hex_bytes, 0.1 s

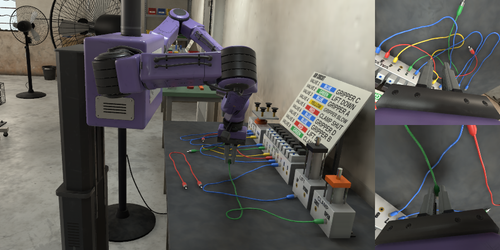R 174 473 1135, 2 99 13, -98 0 20, 12. L 183 378 1378, 6 100 4, -54 0 84, 23. Base. Camera 541, 2 30 95, 100 -5 0

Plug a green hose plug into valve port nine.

7D17D17FB81A7FC8B6FF0800800800800800800C03800800800
